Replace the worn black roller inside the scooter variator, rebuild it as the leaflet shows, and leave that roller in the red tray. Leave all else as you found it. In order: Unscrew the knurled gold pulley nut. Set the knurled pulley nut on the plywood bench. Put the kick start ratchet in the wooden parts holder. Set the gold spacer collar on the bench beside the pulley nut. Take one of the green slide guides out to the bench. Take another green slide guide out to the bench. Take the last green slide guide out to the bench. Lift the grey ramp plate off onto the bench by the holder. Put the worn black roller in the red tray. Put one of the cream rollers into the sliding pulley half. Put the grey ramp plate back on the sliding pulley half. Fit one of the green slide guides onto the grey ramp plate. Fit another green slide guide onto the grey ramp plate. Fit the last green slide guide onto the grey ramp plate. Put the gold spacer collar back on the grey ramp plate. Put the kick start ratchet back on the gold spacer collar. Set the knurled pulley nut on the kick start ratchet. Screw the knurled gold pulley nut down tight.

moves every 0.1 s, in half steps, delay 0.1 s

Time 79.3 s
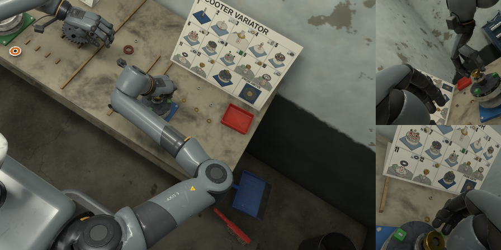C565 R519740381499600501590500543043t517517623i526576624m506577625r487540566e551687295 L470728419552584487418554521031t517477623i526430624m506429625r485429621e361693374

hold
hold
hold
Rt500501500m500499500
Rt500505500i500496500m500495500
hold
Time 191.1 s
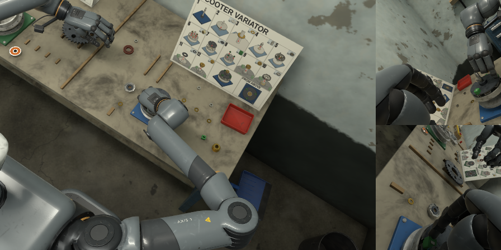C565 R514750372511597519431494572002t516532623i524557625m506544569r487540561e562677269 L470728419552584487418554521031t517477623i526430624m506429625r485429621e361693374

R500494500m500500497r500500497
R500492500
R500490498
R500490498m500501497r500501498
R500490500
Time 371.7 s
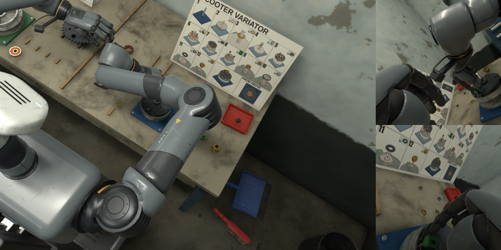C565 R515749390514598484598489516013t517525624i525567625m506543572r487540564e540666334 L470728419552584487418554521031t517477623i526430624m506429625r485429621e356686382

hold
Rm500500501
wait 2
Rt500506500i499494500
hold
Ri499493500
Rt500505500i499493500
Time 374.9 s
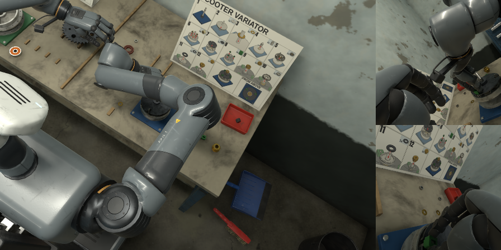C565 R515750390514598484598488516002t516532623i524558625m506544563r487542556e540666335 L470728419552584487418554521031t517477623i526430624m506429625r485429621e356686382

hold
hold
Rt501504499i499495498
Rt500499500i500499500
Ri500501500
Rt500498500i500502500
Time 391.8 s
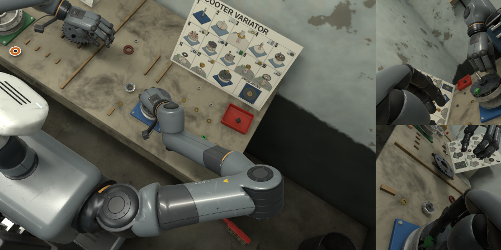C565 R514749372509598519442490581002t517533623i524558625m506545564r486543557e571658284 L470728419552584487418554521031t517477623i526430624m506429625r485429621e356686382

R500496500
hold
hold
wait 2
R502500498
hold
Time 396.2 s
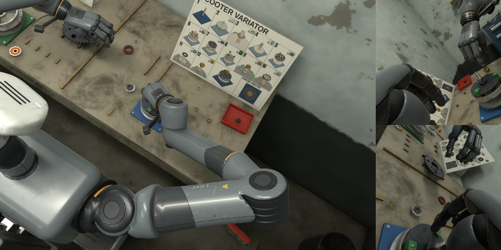C565 R517737370510598518448490585015t517524624i525568625m506544575r487540567e568647278 L470728419552584487418554521031t517477623i526430624m506429625r485429621e356686382

R537502487500532500500
R537502485500532500500
R537502485500532500500
R535502485500532500500
R537504485500530500500
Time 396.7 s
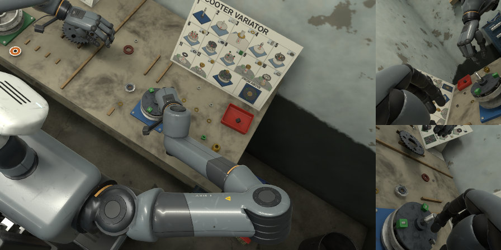C565 R527737367515598514475490596015t517524624i525568625m506544575r487540567e569649271 L470728419552584487418554521031t517477623i526430624m506429625r485429621e356686382

R537504485500530500500
R537504487500532500500e499498490
R539504487500532498500e496490498
R541508485500532498500e498500494
R545516486498532500500e503516490
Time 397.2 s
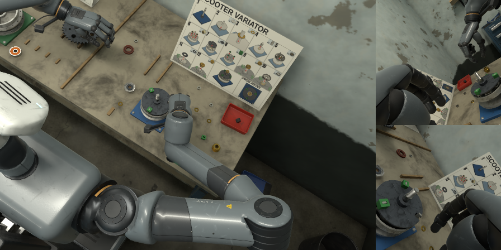C565 R537738362518598510504489599015t517524624i525568625m506544575r487540567e569650266 L470728419552584487418554521031t517477623i526430624m506429625r485429621e356686382

R551524486498530500500e507526489
R557530487500530500500e509530491
R559534487500532500500e506524496
R559536489500532498500e506524502
R557536489500532498500e506526502
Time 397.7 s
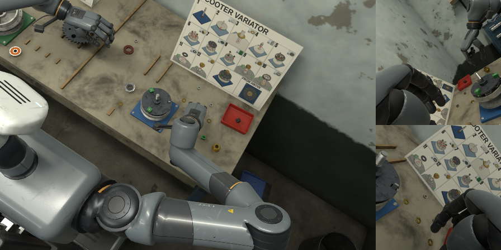C565 R552745358520598503533490594015t517524624i525568625m506544575r487540567e570656264 L470728419552584487418554521031t517477623i526430624m506429625r485429621e356685382

R555534488500530500500
R549540490500528500500
R539546493500522500500
R522550496500512498500
R510548499
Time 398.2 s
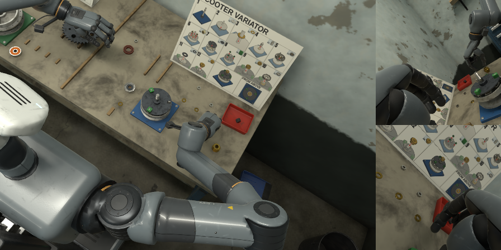C565 R565756356520598498557490582015t517524624i525568625m506544575r487540567e572661267 L470728419552584487418554521031t517477623i526430624m506429625r485429621e356686382

R502540498500500500500
R500528498
R500514498
R498504500
hold
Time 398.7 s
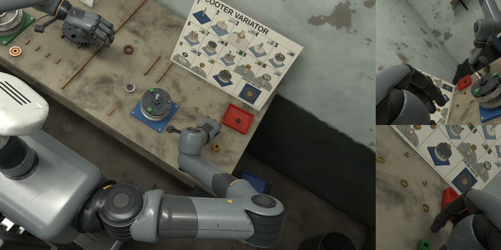C565 R567765355520598498558490581015t517524624i525568625m506544575r487540567e573666270 L470728419552584487418554521031t517477623i526430624m506429625r485429621e356686382

hold
R500502500
R500506500
R500508500
R500510498
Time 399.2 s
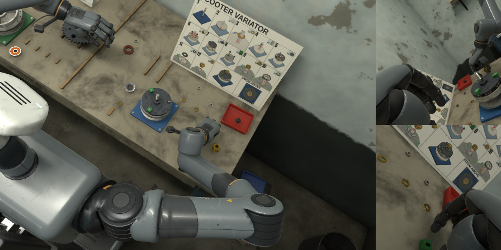C565 R566766355520598498558490581015t517524624i525568625m506544575r487540567e573667271 L470728419552584487418554521031t517477623i526430624m506429625r485429621e356686382

R500510498
R500510500
R500508500
R498506500e502498506
Re499496508
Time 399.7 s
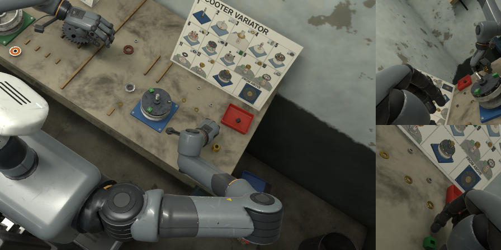C565 R566769355520598498558490581015t517524624i525568625m506544575r487540567e573668272 L470728419552584487418554521031t517477623i526430624m506429625r485429621e356686382

R500502500
hold
hold
Rt500502500i500496500
Rt500505500i500494500
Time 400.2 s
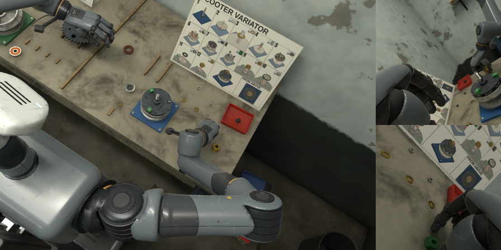C565 R566769355520598498558490581015t517524624i525568625m506544575r487540567e573668273 L470728419552584487418554521031t517477623i526430624m506429625r485429621e356686382

hold
Rt500504500i500494500
Rt500504500i500494500
Rt500504500i500494500
Rt500504500i500494500
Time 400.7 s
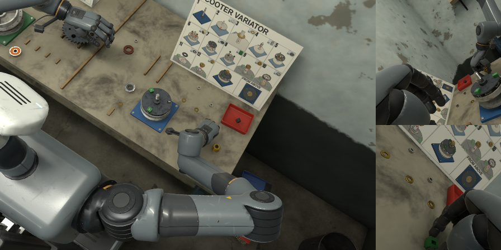C565 R566769355520598498558490581005t517530624i525559625m506544575r487540567e573668273 L470728419552584487418554521031t517477623i526430624m506429625r485429621e356686382

Rt500501500i500497499
Rt500505498i499493497m500500499r500500498
Rt501508497i499492496m500500497r500500497
hold
Rt502509498i499492498m500500497r500500497
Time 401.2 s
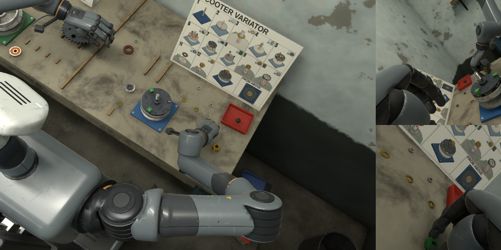C565 R566769355520598498558490581003t516531623i524557625m506544573r487540564e573668273 L470728419552584487418554521031t517477623i526430624m506429625r485429621e356686382

Rm500500497r500500497
Ri499491497m500500497
Rm500500497r500500497
hold
Rm500500497r500501497
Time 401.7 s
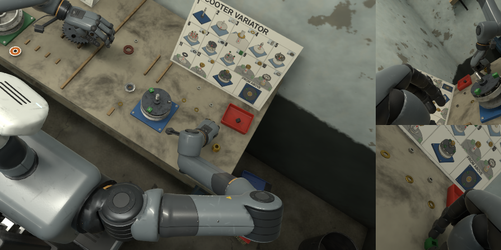C565 R566769355520598498558490581002t516531623i524557625m506544568r487540560e573668273 L470728419552584487418554521031t517477623i526430624m506429625r485429621e356686382

hold
hold
R500490500m500501498r500501498
R500480500
R498470500
R494462502
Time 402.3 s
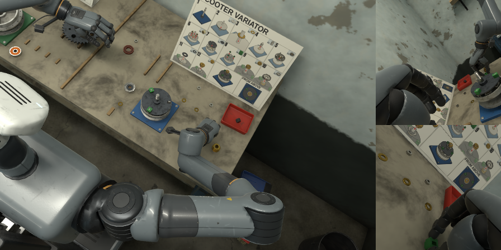C565 R566766355520598498558490581003t516531623i524557625m506545564r487542557e573667272 L470728419552584487418554521031t517477623i526430624m506429625r485429621e356686382

R487456511500498500500
R476456518500494500500
R470458524500492500500
R468460524500492500500
R468460526500492500500e497480516
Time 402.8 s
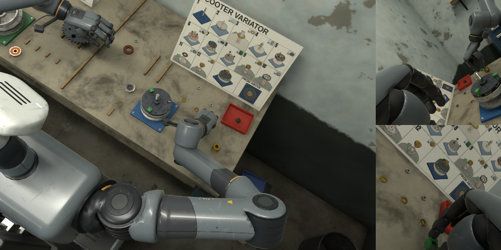C565 R561755359520598499554490583003t516531623i524557625m506545564r487542556e572662270 L470728419552584487418554521031t517477623i526430624m506429625r485429621e356686382

R468460526500492500500
R468460526500492500500
R466460525500490500500
R464466525498490500500
R462472527500492500500
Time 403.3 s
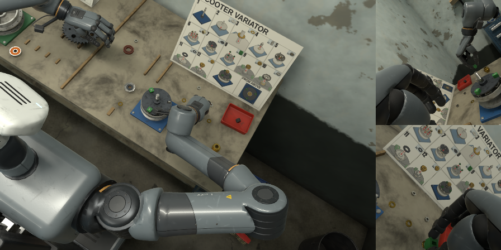C565 R552744366520598500547490588003t516531623i524557625m506545564r487542556e571658274 L470728419552584487418554521031t517477623i526430624m506429625r485429621e356686382

R457484531500494500500
R455490535500492500500e496492550
R453496534500492500500e494494552
R453498532500494500500e492498552
R455500531500494500500e490502547
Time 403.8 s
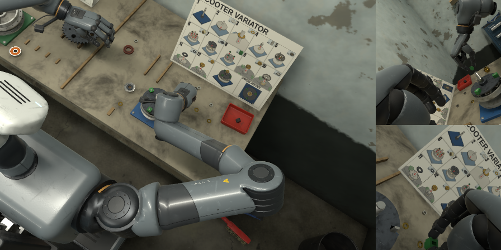C565 R540741375520598501541490591003t516531623i524557625m506545564r487542556e570656285 L470728419552584487418554521031t517477623i526430624m506429625r485429621e356685382

R457500531502492500500e490502545
R468512522e493510538
R479522512500498500500t503509498m500500499r500501500
R490524503
R496520500
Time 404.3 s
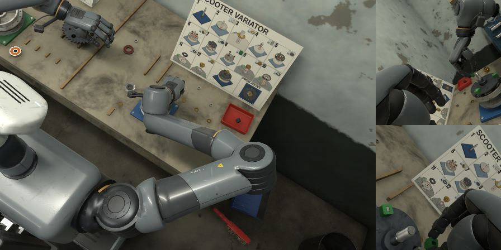C565 R531744381521598502537490592003t516531623i524557625m506545564r486542556e568658296 L470728419552584487418554521031t517477623i526430624m506429625r485429621e356685382

R498512500
hold
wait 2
R500500498
R500500496
hold
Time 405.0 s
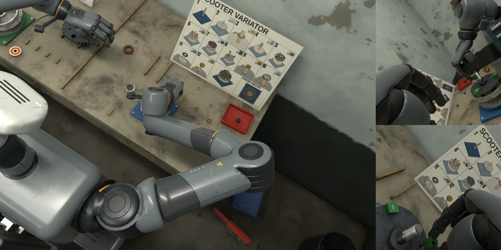C565 R531746381520598502537490592003t517531623i524557625m506545563r486543556e568660298 L470728419552584487418554521031t517477623i526430624m506429625r485429621e356685382

hold
R500500500
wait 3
R500502500
hold
R500502500
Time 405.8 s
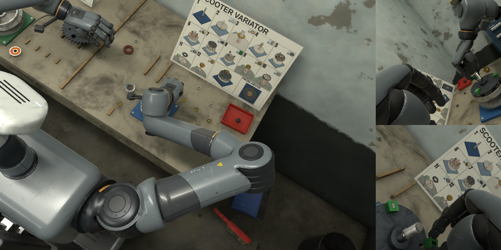C565 R531746380520598502537490592003t517531623i524557625m506545563r486543556e568660297 L470728419552584487418554521031t517477623i526430624m506429625r485429621e356685382

R500502500
R500504500
hold
R500502500
R500502500
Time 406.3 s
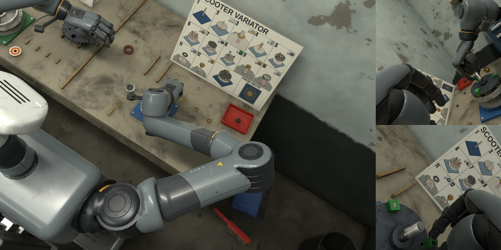C565 R531747381520598502537490592003t517531623i524557625m506545563r486543556e568660298 L470728419552584487418554521031t517477623i526430624m506429625r485429621e356685382

R500504500
R502504500
R502504500
R502504500
R500504500
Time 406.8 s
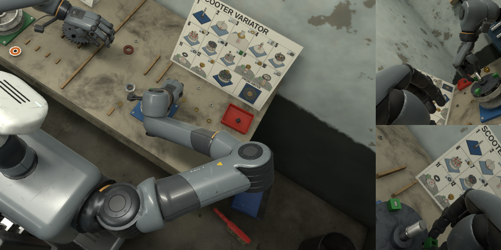C565 R531748381520598502537490592003t517531623i524557625m506545563r486543556e568661298 L470728419552584487418554521031t517477623i526430624m506429625r485429621e356685382

R500504500
hold
R500502500
hold
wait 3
R500500502
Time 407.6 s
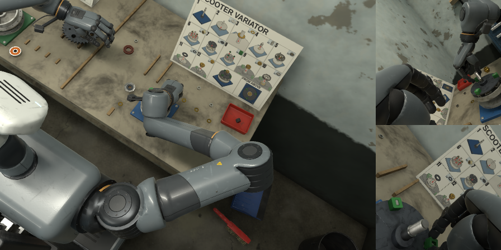C565 R531749381520598502537490592003t517531623i524557625m506545563r486543556e568662298 L470728419552584487418554521031t517477623i526430624m506429625r485429621e356685382

hold
hold
hold
hold
R500502500
hold
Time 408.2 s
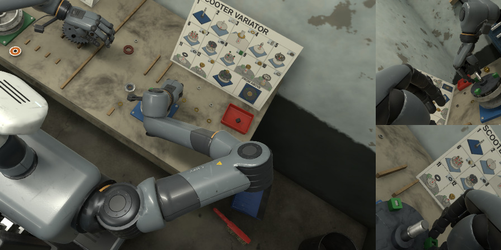C565 R531749381520598502537490592003t517531623i524557625m506545563r486543556e568662298 L470728419552584487418554521031t517477623i526430624m506429625r485429621e356685382

R500504500
hold
R500504500
hold
hold
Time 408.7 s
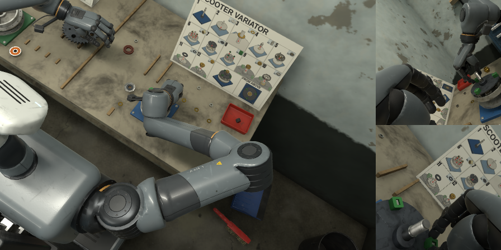C565 R531749381520598502537490592003t517531623i524557625m506545563r486543556e568662299 L470728419552584487418554521031t517477623i526430624m506429625r485429621e356685382

hold
hold
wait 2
R500502498
hold
hold
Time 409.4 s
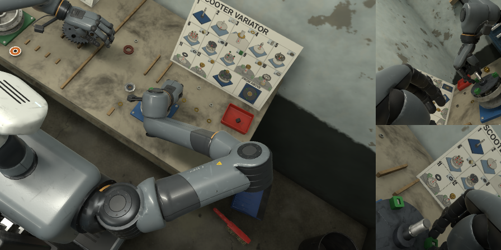C565 R531750381520598503537490592003t517531623i524557625m506545563r486543556e568662299 L470728419552584487418554521031t517477623i526430624m506429625r485429621e356685382

R500500500
hold
hold
R500498500
R500494500
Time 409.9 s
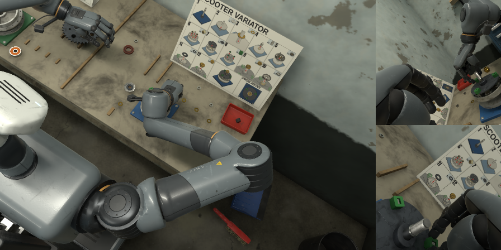C565 R531750381520598502537490592003t517531623i524557625m506545563r486543556e568662299 L470728419552584487418554521031t517477623i526430624m506429625r485429621e356685382

hold
hold
hold
R500498500
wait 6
R500500498500496500500
R500500498500492500500
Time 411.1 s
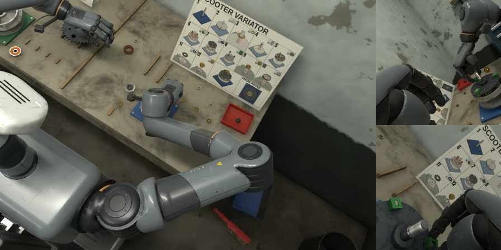C565 R531749381520598502537490592003t517531623i524557625m506545563r486543556e568662298 L470728419552584487418554521031t517477623i526430624m506429625r485429621e356685382

hold
hold
hold
R500502500
hold
R500502500
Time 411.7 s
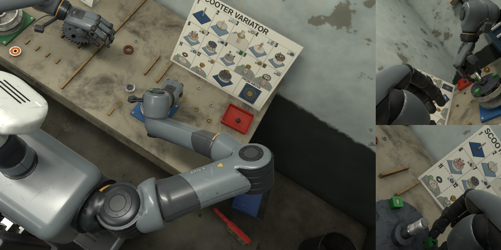C565 R531749381520598503534490594003t517531623i524557625m506545563r486543556e569662297 L470728419552584487418554521031t517477623i526430624m506429625r485429621e356685382

R500504500
hold
R500502500
R500502500
hold
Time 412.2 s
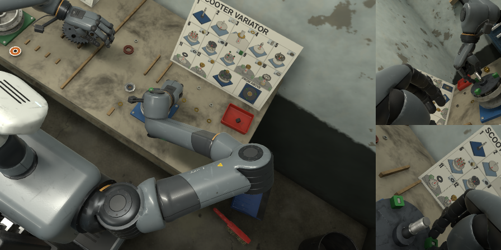C565 R531749381520598503534490594003t517531623i524557625m506545563r486543556e569662297 L470728419552584487418554521031t517477623i526430624m506429625r485429621e356685382

R500502500
hold
hold
hold
Rt502505499i500496499
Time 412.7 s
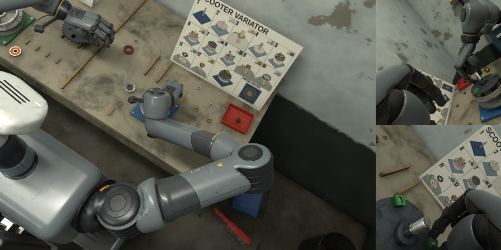C565 R531750381520598503534490594003t517531623i524557625m506545563r486543556e569662297 L470728419552584487418554521031t517477623i526430624m506429625r485429621e356685382

Rt500499500i500499500
Ri500501500
Rt500498500i500501500
Rt500498500i500502500
Rt500497500i500503500
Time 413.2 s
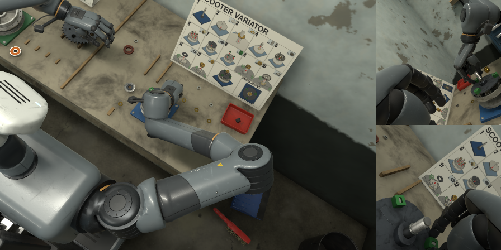C565 R531750381520598503534490594006t517530623i525559626m506545563r486543556e569662297 L470728419552584487418554521031t517477623i526430624m506429625r485429621e356685382

Rt500491500i501510499m500499504r500499504
Rt500490500m500500506r500499505
Rt501491500i501506500m500501507r500499505
Rt500494500m500500506r500499505
Rt501496500m500499505r500499505
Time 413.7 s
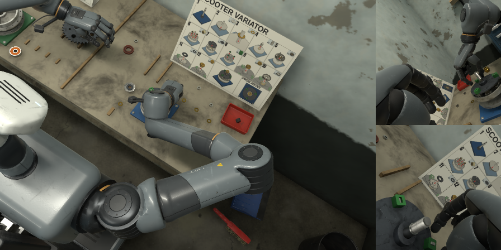C565 R531750381520598503534490594019t517521623i525568625m506545570r487542562e569662297 L470728419552584487418554521031t517477623i526430624m506429625r485429621e356685382

Rm500499504r500499504
hold
Rt500499501
Rt500500501r500500501
R500498498t500501501
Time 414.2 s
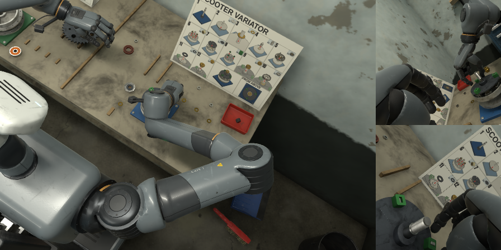C565 R531750381520598503534490594020t517519623i525568625m506544575r487540566e569662297 L470728419552584487418554521031t517477623i526430624m506429625r485429621e356685382

R500492498t500501500e498488498
R500480500t500501500
R502470500t500502500
R506462496500500502500t500503500
R517460491499500508500t500504500
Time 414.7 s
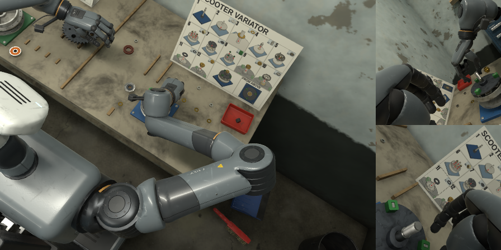C565 R532745380520598503534490594018t517521624i525568625m506544575r487540567e568659296 L470728419552584487418554521031t517477623i526430624m506429625r485429621e356686382

R525464484499500512500
R532478476499500514500
R538490471497502514500
R541496467497502514500e503488438
R539498467497500512500
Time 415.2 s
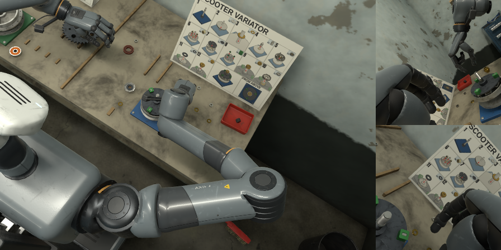C565 R539739375509600501535496593015t517524624i525568625m506544575r487540567e571655282 L470728419552584487418554521031t517477623i526430624m506429625r485429621e356686382

R534498471499500510500
R528500476499502510500
R519500483
R513500489498500504500
hold
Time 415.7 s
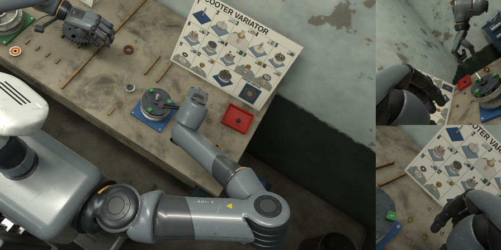C565 R547738368501600501536499593015t517524624i525568625m506544575r487540567e570654269 L470728419552584487418554521031t517477623i526430624m506429625r485429621e356686382

hold
hold
Rt500499500i500502500m500500501
Rt499493501i501510502m500501510
Rt499480502i502521502m500512532
Rt500469499i503531499m500541546
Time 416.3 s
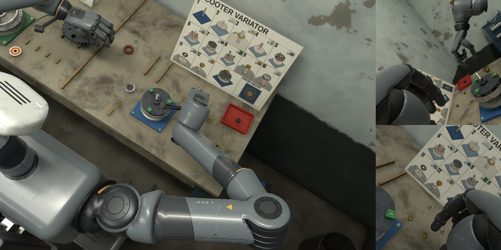C565 R547738368500600500536500593022t517521625i526574627m506544581r487540567e570654268 L470728419552584487418554521031t517477623i526430624m506429625r485429621e356686382

Rt501471496i503527496m500555537
Rt501481496i502517496m500550518
Rm500529503
hold
hold
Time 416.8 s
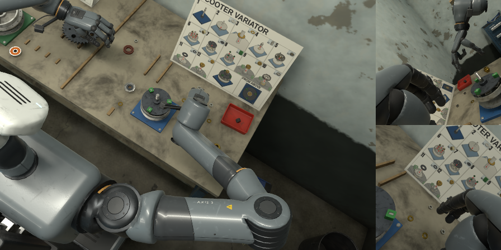C565 R547738368500600500536500593096t517488622i529606623m506605625r487540567e570654268 L470728419552584487418554521031t517477623i526430624m506429625r485429621e356686382

R509502493t500510502i499492502m500497500
R517506487t500515502i499487502m500491500
R528512478t500517501i499485501m500489500
R536518473t500512500i499489500m500489500
R547520466t500511500i499491500m500489500
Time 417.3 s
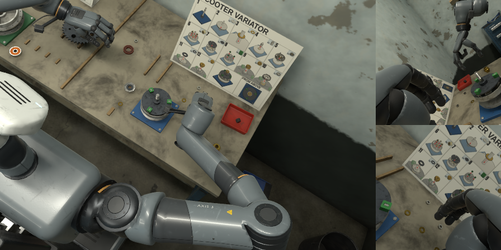C565 R551740365500600500536500593074t517503624i528591625m506597625r487540567e570654264 L470728419552584487418554521031t517477623i526430624m506429625r485429621e356686382

R551522460t500510500i499490500m500489500
R553522460t500510500i499490500m500488500
R553524460t500505500i499490500m500488500
R553524462t500503500i500495500m500495500
R551526464t500502500i500497500m500494500
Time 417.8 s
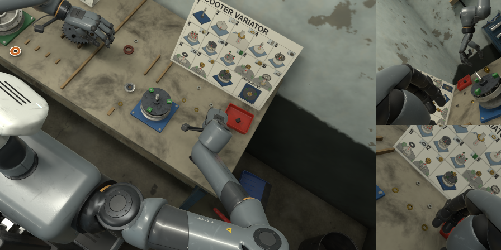C565 R565746354500600500536500593046t517516624i526577625m506579625r487540567e568656253 L470728419552584487418554521031t517477623i526430624m506429625r485429621e356686382

R547534468t500503500
R538542471t500501499i500498499m500498499
R530546478t500506499i500496499m500497499r500500497
R521544486t499501500i500500499m500499500r500499500e507508513
R513536491i500501500r500500501e507506513
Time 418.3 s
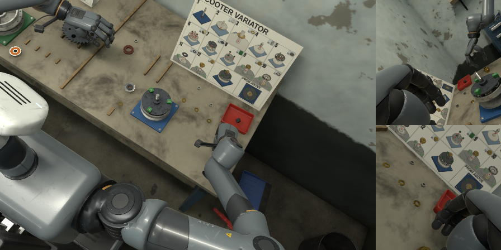C565 R576757347500600500536500593037t517520623i526573624m506575624r487540565e567659249 L470728419552584487418554521031t517477623i526430624m506429625r485429621e356686382

R506524494e503506508
R502514496t500499500
hold
hold
hold
